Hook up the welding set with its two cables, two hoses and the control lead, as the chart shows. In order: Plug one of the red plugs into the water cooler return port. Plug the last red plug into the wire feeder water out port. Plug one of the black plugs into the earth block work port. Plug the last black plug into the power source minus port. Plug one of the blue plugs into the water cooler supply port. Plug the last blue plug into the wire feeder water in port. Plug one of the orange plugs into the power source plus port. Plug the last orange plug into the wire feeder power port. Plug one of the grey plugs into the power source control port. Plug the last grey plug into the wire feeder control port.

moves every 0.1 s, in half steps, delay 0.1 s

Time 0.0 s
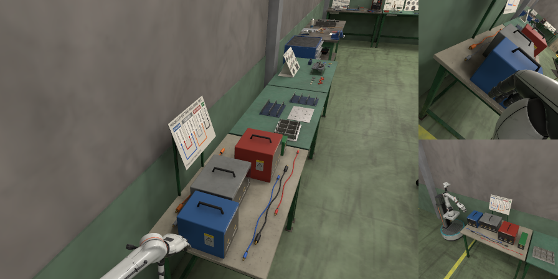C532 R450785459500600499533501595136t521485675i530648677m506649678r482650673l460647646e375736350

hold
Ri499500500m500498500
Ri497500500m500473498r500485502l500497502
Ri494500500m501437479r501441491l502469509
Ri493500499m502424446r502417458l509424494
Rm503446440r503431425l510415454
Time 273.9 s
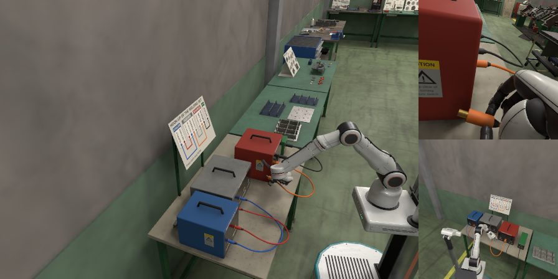C532 R597818631476592531576498565007t524546654i526583657m509564589r485561579l469560572e670696575

R495492487502498501500
R489484475504494502500
R485480465503492503500
R476474450505490504500
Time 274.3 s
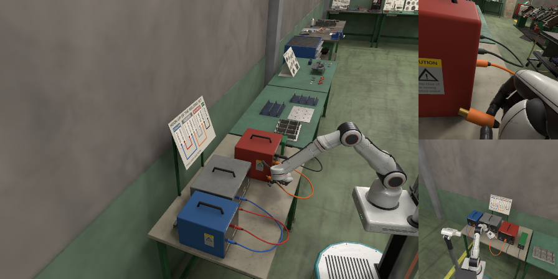C532 R596817628475592531575498566007t525545654i526583657m509564589r485561579l469560572e670695573

R469472438505486504500
R461472430504484502500
R454474427500484500500
R448484426497482497500
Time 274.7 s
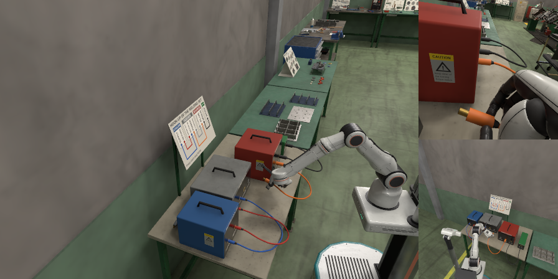C532 R588811615470590532568497573007t525545654i526583657m509564589r485561579l469560572e671694567

R445496432494482493500
R448506444491486490500
R457514459488490488500
R472520479488494488500
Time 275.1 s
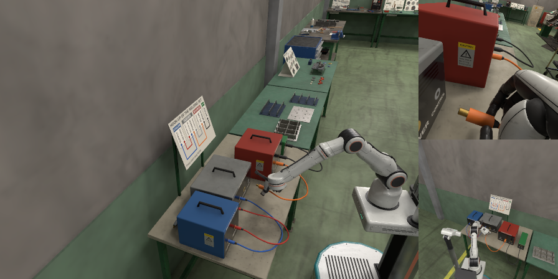C532 R576810600472592525559496581007t525545654i526583657m509564589r485561579l469560572e667699561

R483518494490498489500
R493512501493498492500
R498506504
R503502503498500499500
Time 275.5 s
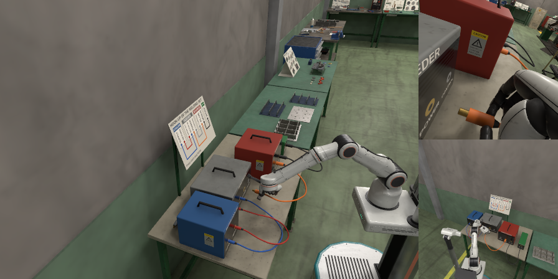C532 R572814597479596518556497583007t525545654i526583657m509564589r485561579l469560572e662706561

hold
hold
hold
R496498505500498500500
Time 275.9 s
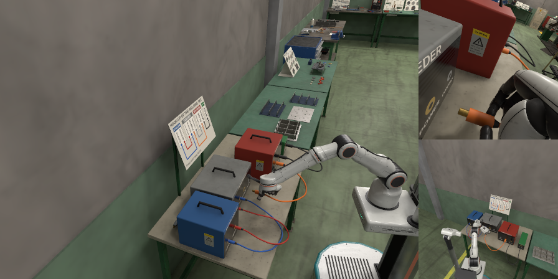C532 R572815597480596517556497583007t525545654i526583657m509564589r485561579l469560572e662706561

R490498509498496499500
R479498513498494499500
R471496516498492499500
R471498516498490499500
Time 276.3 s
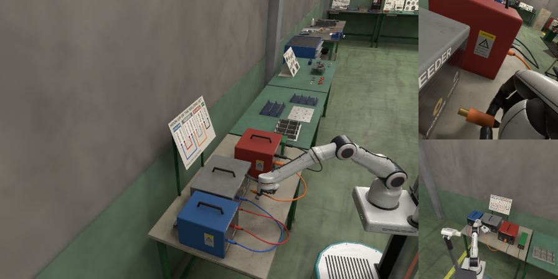C532 R568815599480597516553497585007t525545654i526583657m509564589r485561579l469560572e661707562

R476498514498490499500
R486498511
R495498506
R499498502
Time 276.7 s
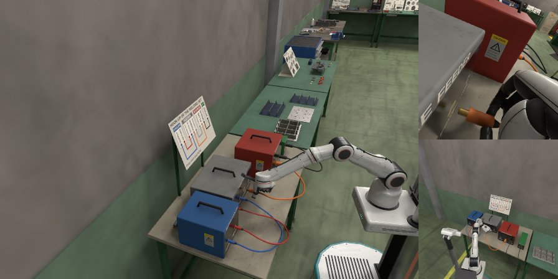C532 R564815601480597514549498587007t525545654i526583657m509564589r485561579l469560572e659711564

hold
hold
hold
R501498503
R496498505
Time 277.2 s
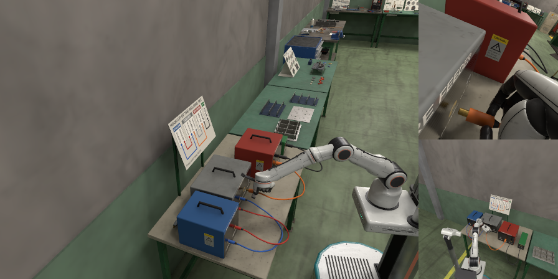C532 R563815601480597514549498587007t525545654i526583657m509564589r485561579l469560572e658711564

R493498506
R491496505500498500500
R491496505
R493498506
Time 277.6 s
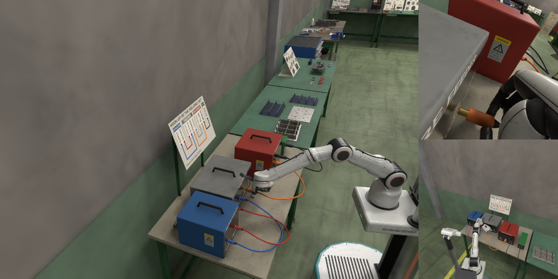C532 R561815602480597514548497588007t525545654i526583657m509564589r485561579l469560572e658712564

R493498506
R491498505
R494496504
hold
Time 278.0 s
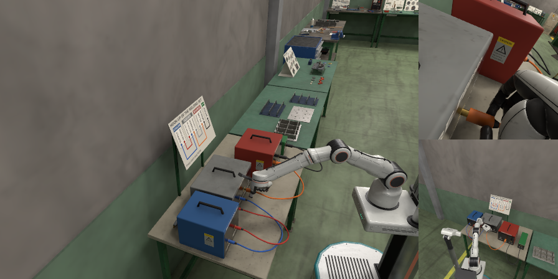C532 R559815603480597514548497588007t524546654i526583657m509564589r485561579l469560572e656714564

hold
R499498502
hold
R497496503
R494496504
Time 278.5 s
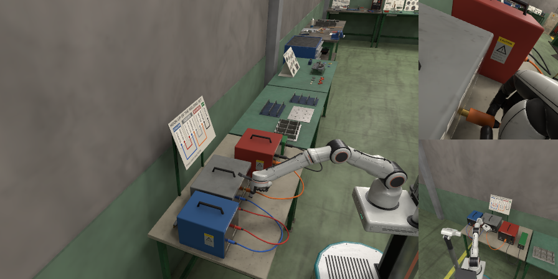C532 R559815603480597514548497588007t524546654i525583657m509564589r485561579l469560572e656715564

R491498505
R491498505
R491496505
R489494506
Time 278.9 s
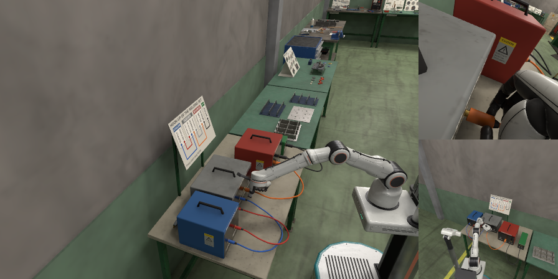C532 R558815604480597514548497588007t524546654i525584657m509564589r485561579l469560572e655716565

R486496507
R486496507
R488496508
R485494509
